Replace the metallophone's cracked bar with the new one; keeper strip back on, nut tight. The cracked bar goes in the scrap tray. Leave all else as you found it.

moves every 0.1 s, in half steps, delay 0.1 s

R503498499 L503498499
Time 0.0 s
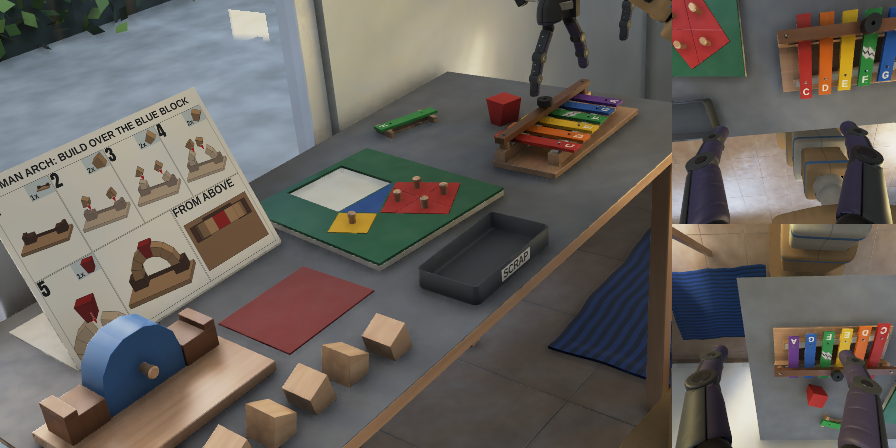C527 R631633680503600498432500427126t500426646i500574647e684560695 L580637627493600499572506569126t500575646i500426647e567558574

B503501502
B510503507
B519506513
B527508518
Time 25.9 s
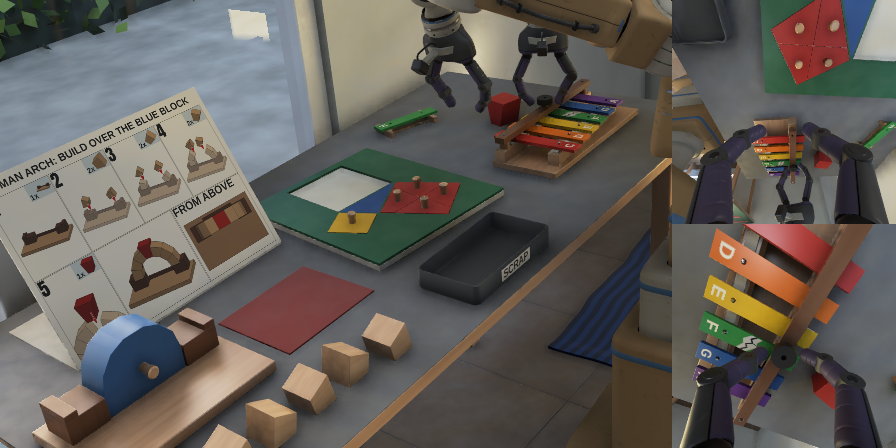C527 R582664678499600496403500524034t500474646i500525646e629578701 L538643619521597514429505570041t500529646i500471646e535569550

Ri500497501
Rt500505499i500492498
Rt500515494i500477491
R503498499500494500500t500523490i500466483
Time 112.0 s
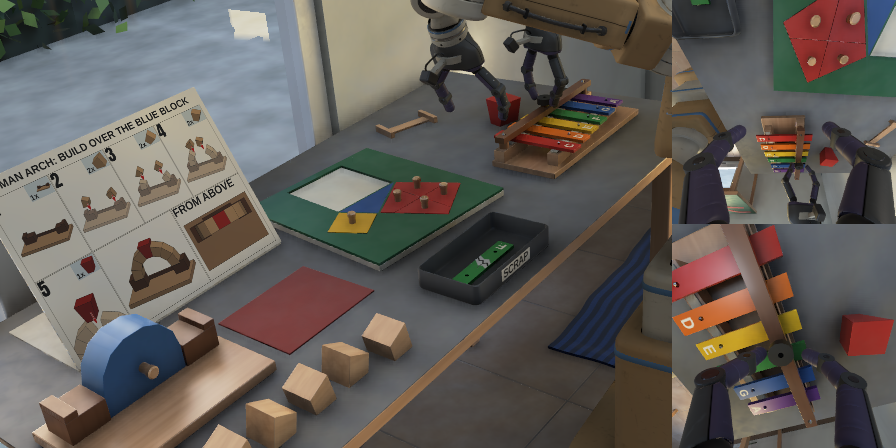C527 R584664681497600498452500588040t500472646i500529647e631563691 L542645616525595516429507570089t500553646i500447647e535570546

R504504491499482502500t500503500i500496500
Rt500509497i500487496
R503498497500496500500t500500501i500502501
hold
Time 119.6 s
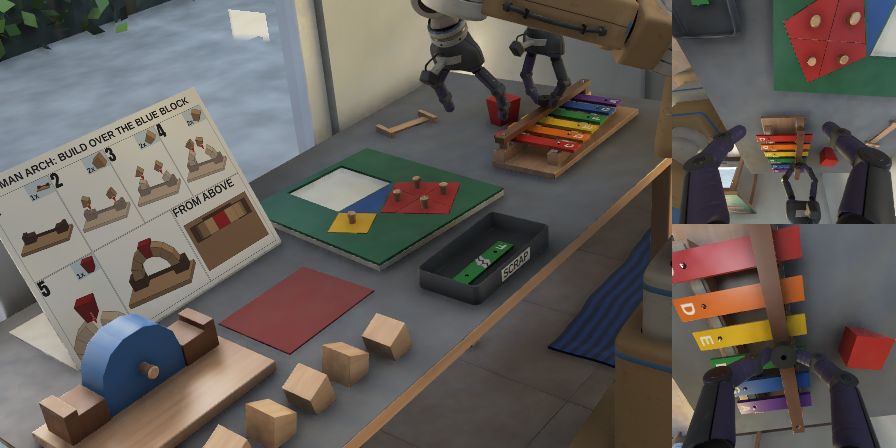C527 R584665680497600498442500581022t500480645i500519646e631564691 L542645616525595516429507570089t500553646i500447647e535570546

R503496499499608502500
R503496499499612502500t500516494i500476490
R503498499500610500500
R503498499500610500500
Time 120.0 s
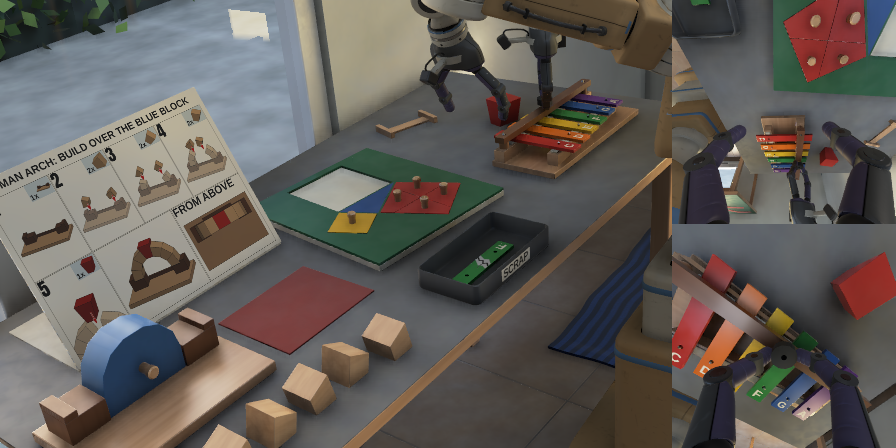C527 R585665680496600500518500598022t500480645i500519646e631568695 L542645616525595516429507570089t500553646i500447647e535570546

R503498499500610500500
R503498499500610500500t500515495i500477491
R503498499500610500500t500514495i500478491
R503498499500608500500
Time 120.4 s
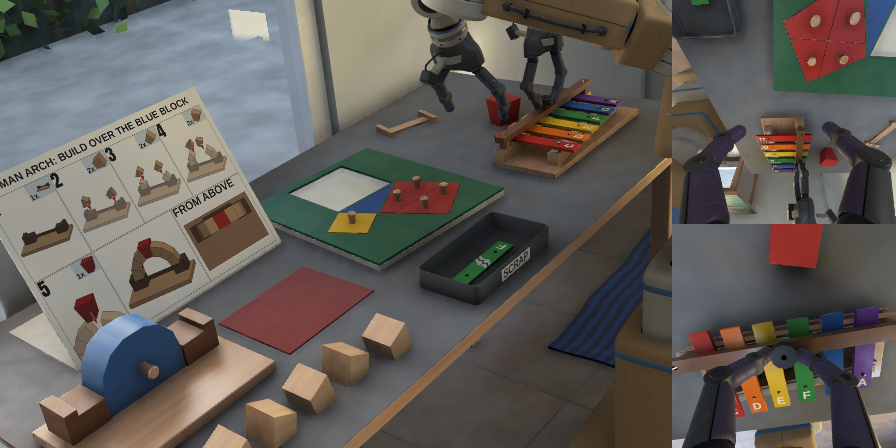C527 R587665678498600503585500553022t500480645i500519646e630573698 L542645616525595517429507570089t500553646i500447647e535570546

R502498501500610500500t500513495i500480492
R504498502500612500500t500512496i500482493e497510501
R504498500500610500500t500511496
R504498500500612500500i500483494e497500497
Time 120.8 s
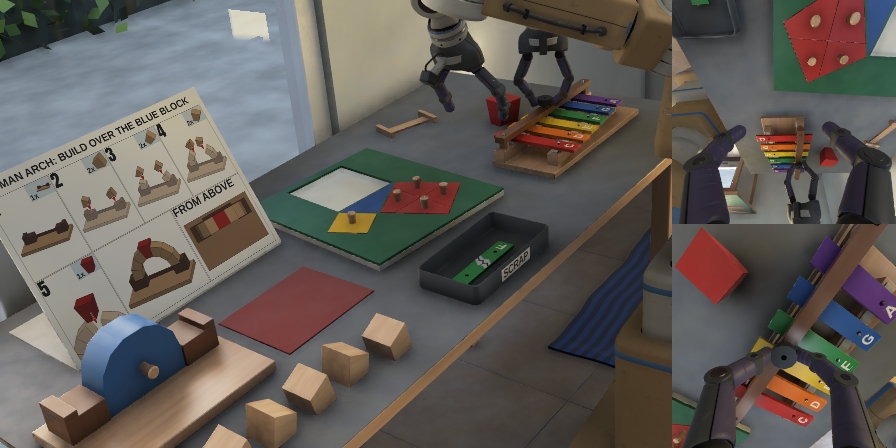C527 R587665677501600504597500474022t500480646i500519646e630577700 L542646616525595517429507570089t500553646i500447647e535570546

R504498502500612500500t500511496i500484494
R504498500500610500500e497502497
R504500502500610500500e497502497
R504500502500608500500i500485495e497502497
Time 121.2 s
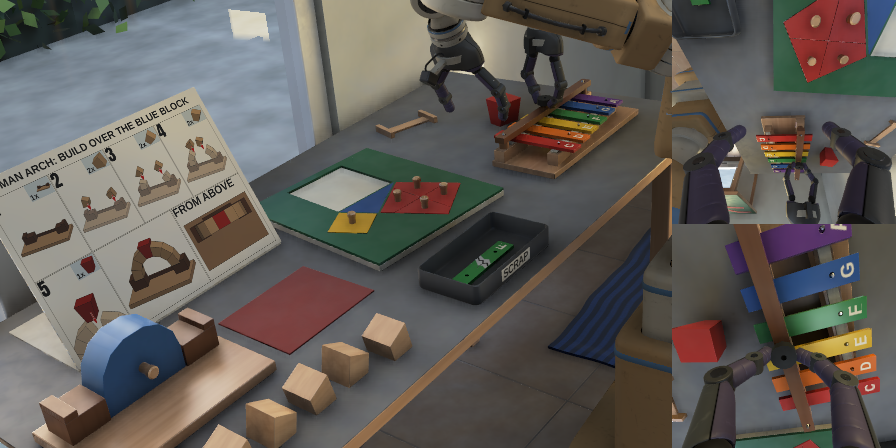C527 R585665675503600502545501411022t500480646i500519646e630577700 L542646616525595516429507570089t500553646i500447647e535570546

R504498502500610500500t500510497e498504499
R504498500500612500500e498504499
R504498500498612499500e499498497
R504498500500612500500
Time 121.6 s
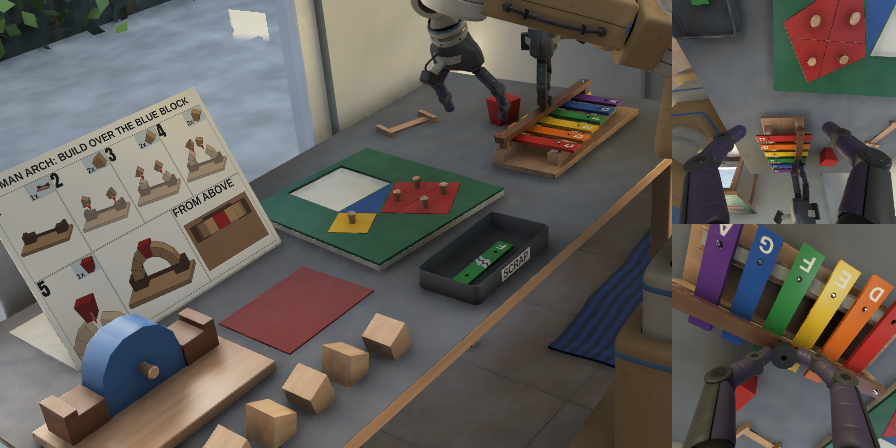C527 R583665676504600499464501407022t500480646i500519646e630577700 L542645616525595516429507570089t500553646i500447647e535570546

R504498500500610500500t500509497i500487495e498504499
R504500500499610502500t500508497i500488496e500500500
R503500499500608500500t500507497e497500497
R502498501500602500500t500505498i500491497
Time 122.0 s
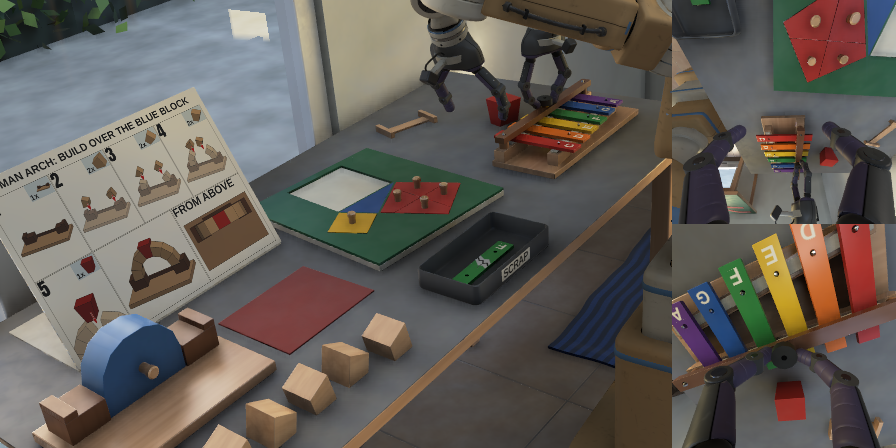C527 R582665677502600497406500465023t500480646i500520646e630577700 L542645616525595517429507570089t500553646i500447647e535570546

R502496501500562500500t500502499i500497499
R502494501499510502500t500499500i500501500
R502494501499454502500t500497500i500503500e501486494
R503494499500410500500t500496500i500505500
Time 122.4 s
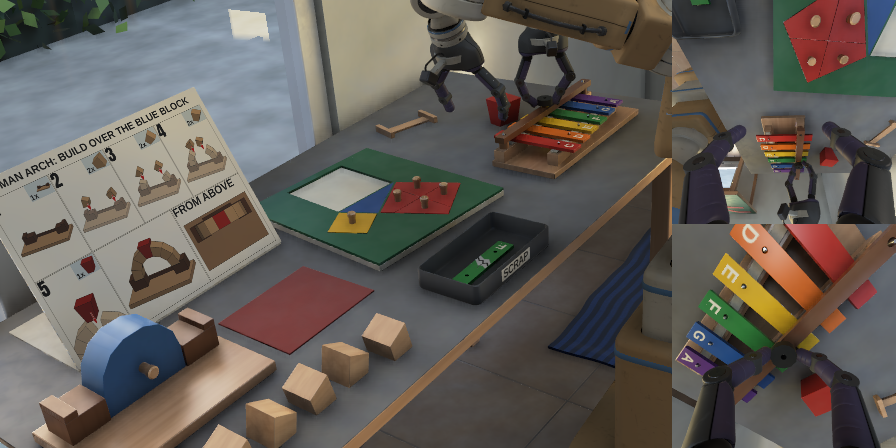C527 R582665678500600496400500494026t500478646i500520646e630578700 L542646616526595516429507570089t500553646i500447647e535570546

R503494499500392500500t500492500i500508500
R504496500500390500500
R504498500500390500500t500496500e500478485
R504498500500392500500
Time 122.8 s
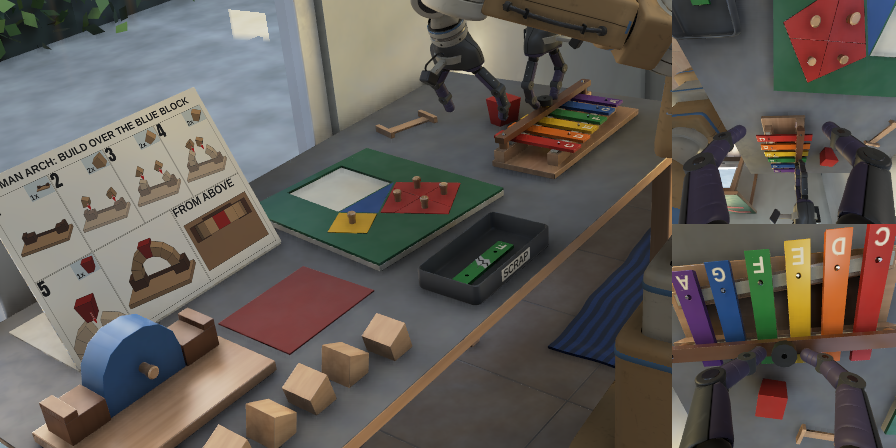C527 R583664676503600498443500418041t500470646i500528646e631572697 L542646616525595516429507570089t500553646i500447647e535570546

R503496499500392500500
R500498500500390500500
R502498501500390500500e498480479
R503498499500390500500
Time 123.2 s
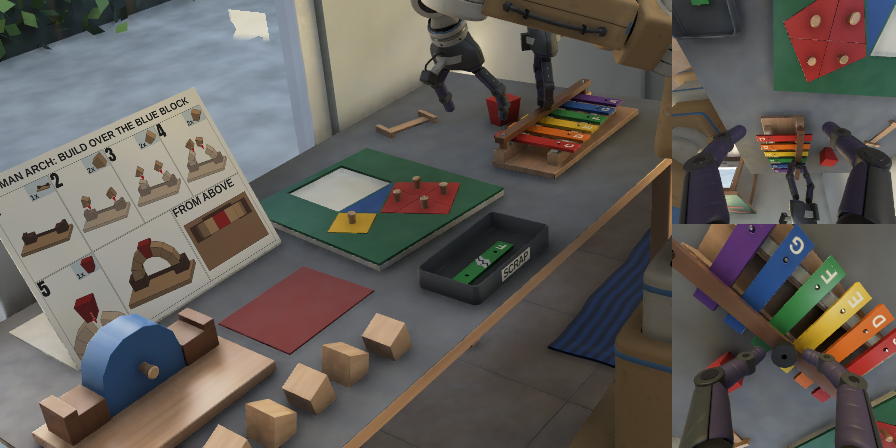C527 R584664676504600501523501403042t500470646i500529646e631567694 L542645616525595516429507570089t500553646i500447647e535570546

R503496499500390500500e500492491
R504496500498390499500e498502499
R504496502498390499500e499502502
R502496501499390502500e498502499
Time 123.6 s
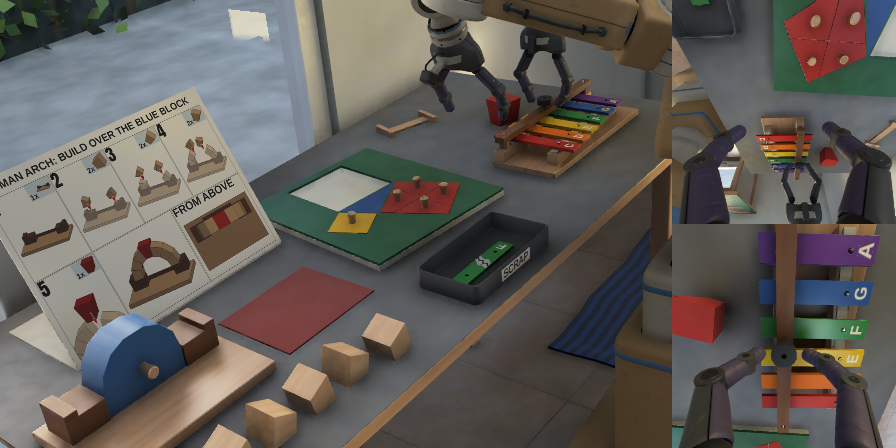C527 R586664676503600503582500443042t500470646i500529646e631566693 L542645616525595517429507570089t500553646i500447647e535570546

R503498499499392502500e498502499
R504498500500390500500e498504499
R504498500500388500500e498504499
R503498499500388500500e498504499
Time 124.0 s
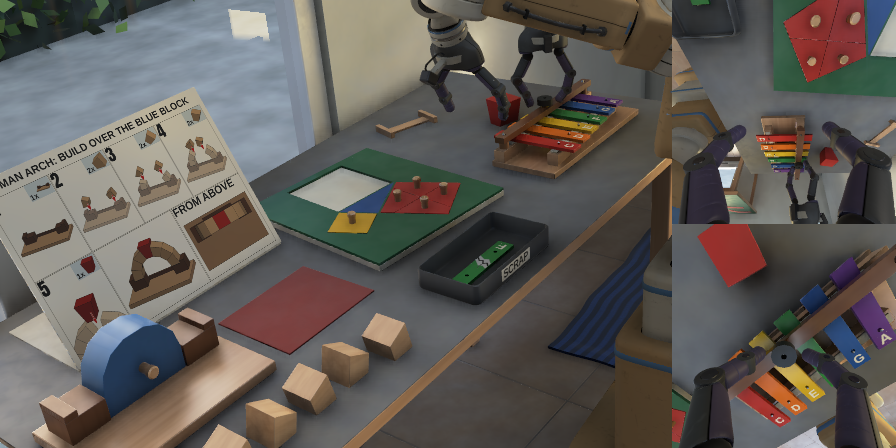C527 R587664678500600504598500521042t500470646i500529646e631566693 L542646616525595516429507570089t500553646i500447647e535570546

R502498501499388502500
R504498500499390502500e498500499
R504496500500390500500e498506504
R502498501500390500500
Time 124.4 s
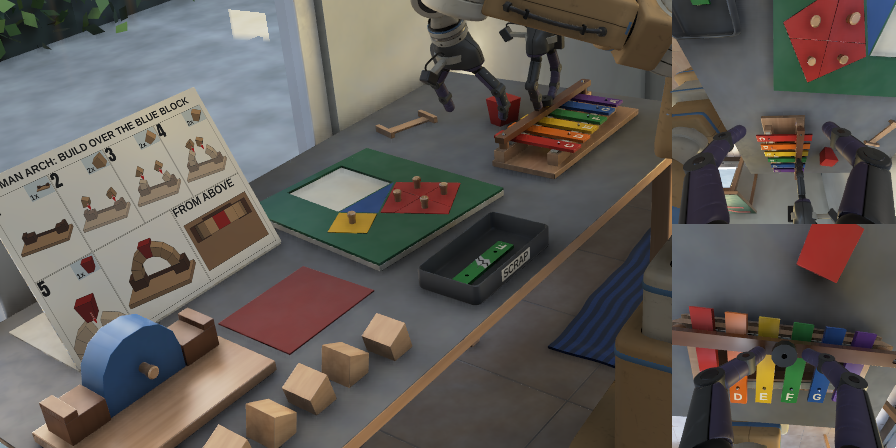C527 R586664679497600502549500587042t500470646i500529646e631565692 L542645616525595517429507570089t500553646i500447647e535570546

R502498501500390500500e498504499
R504496502500392500500
R504498502500390500500
R503498499499398502500
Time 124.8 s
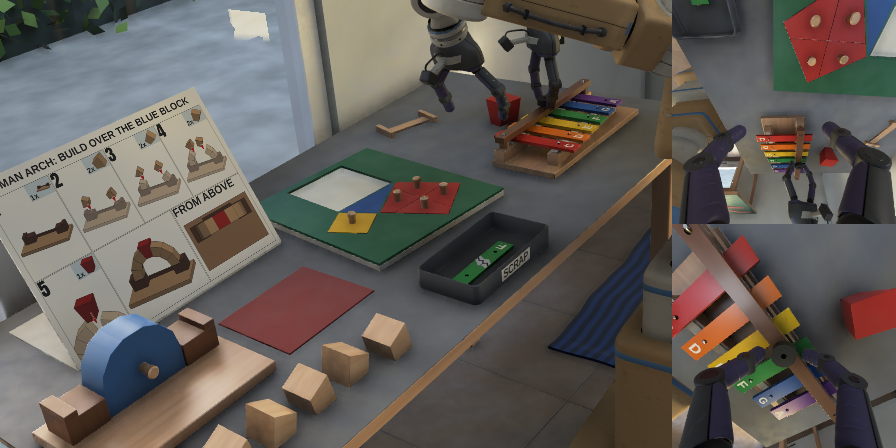C527 R584664680497600498459500591042t500470646i500529646e631564691 L542645616525595516429507570089t500553646i500447647e535570546

R503498499499436502500
R504498500500478500500
hold
R502496501
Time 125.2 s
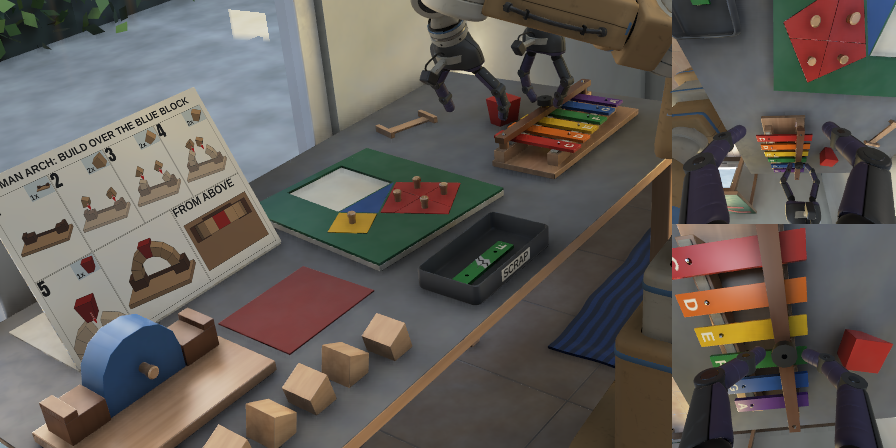C527 R584664680497600498434500576042t500470646i500529646e631563689 L542645616525595516429507570089t500553646i500447647e535570546

R502498501500500500500t500505500i500495500
R502500501500492500500
R503502499499486502500t500502500i500499500
R504500500499490502500t500506499i500490498
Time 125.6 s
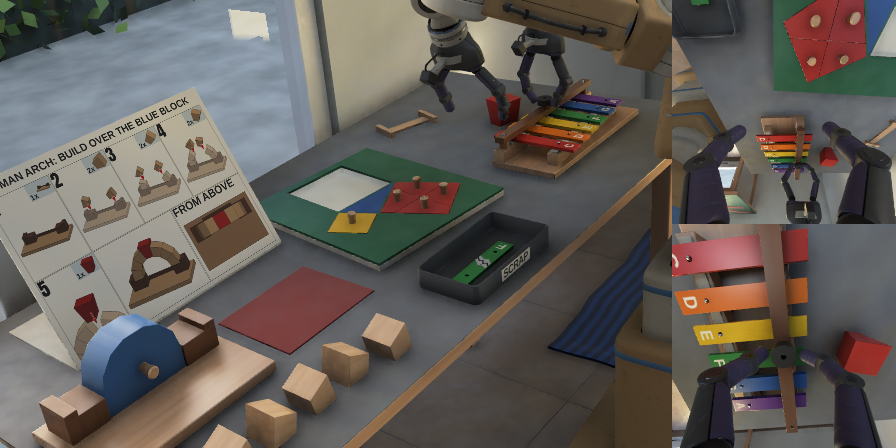C527 R583665680497600497430500572034t500475646i500525646e631563689 L542645616525595516429507570089t500553646i500447647e535570546

Rt500501500i500499500
R502498501t500509497i500487496
Rt500514495i500480492
Rt500521491i500470486
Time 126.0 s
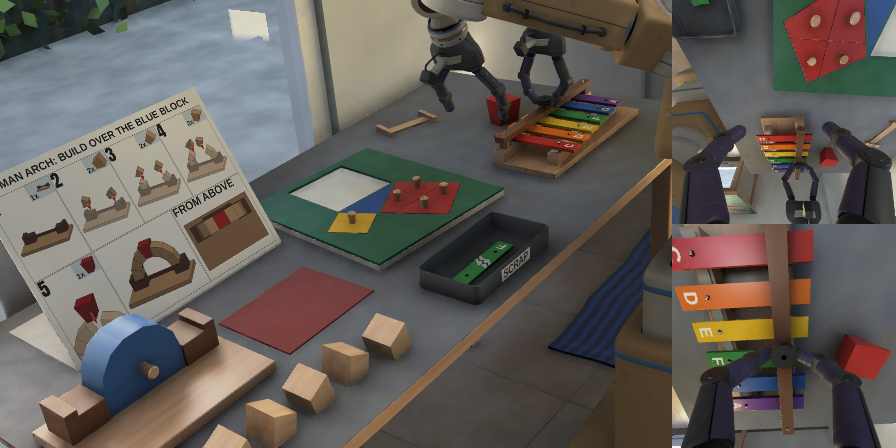C527 R583665680497600497429500571024t500479645i500520645e631563690 L542645616525595516429507570089t500553646i500447647e535570546

R504498500500508500500t500523490i500466483
R503498499500546500500t500524490
R503498499500586500500
R503498499500608500500
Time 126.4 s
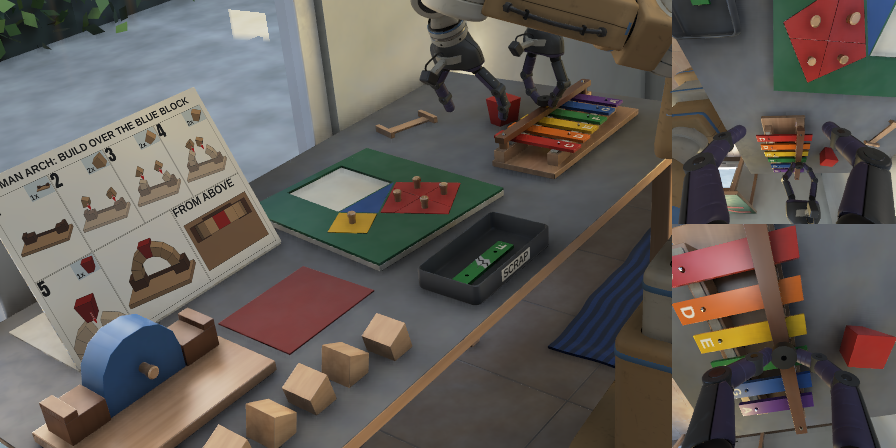C527 R584665680497600498448500585021t500481644i500519645e631563690 L542645616525595517429507570089t500553646i500447647e535570546

R502498501500612500500i500466483
R502500501500612500500
R502500501500608500500
R502500501500610500500
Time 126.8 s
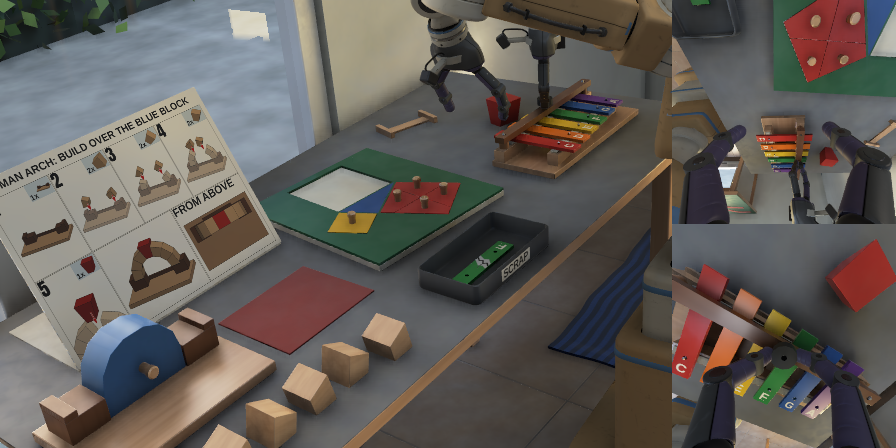C527 R586665680496600501539500592021t500481645i500519645e631569695 L542645616525595517429507570089t500553646i500447647e535571546

R502500501500610500500
R502500501502612501500
R502498501502610501500
R502498501500612500500
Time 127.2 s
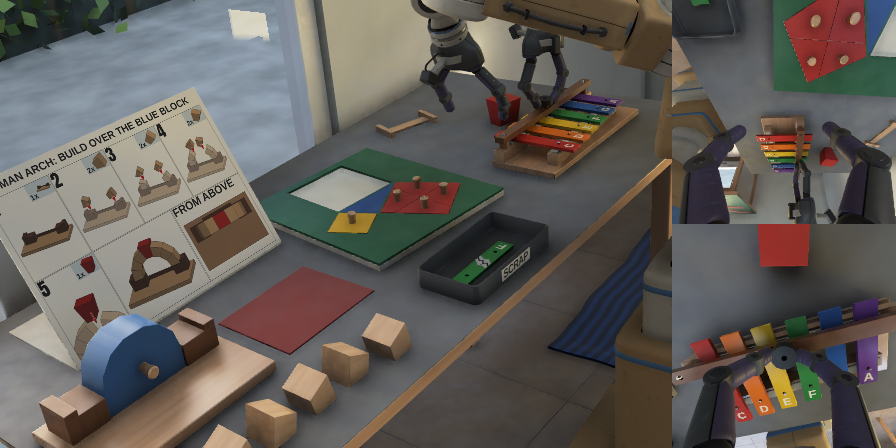C527 R587665678498600504590500543021t500481645i500519645e630573698 L542645616525595517429507570089t500553646i500447647e535571546

R502498501500608500500
R502498501500608500500e497508501
R504498502500610500500
R504496502500610500500e495504496
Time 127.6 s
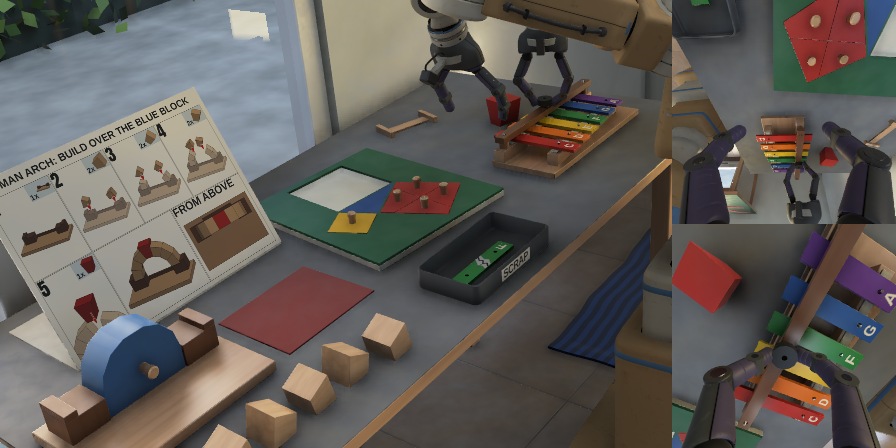C527 R586665676502600504588500453021t500481645i500519645e630577700 L542645616525595517429507570089t500553646i500447647e535570546

R504498502500612500500e499498497
R502498501500610500500e498496495
R503498499500608500500
R502498501500610500500e496506498
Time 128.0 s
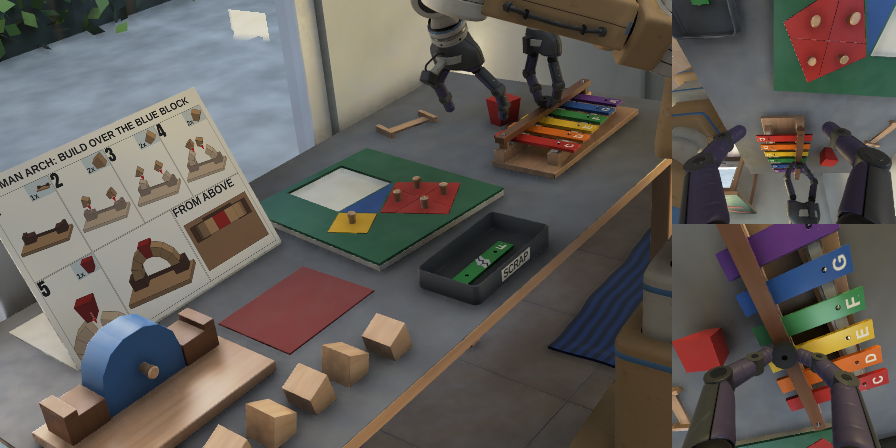C527 R585665676504600501533500406021t500481645i500519645e630577700 L542645616525595517429507570089t500553646i500447647e535570546

R502498501500608500500e499498497
R502498501500610500500e499498497
R502498501500610500500
R503498499500612500500e498504499
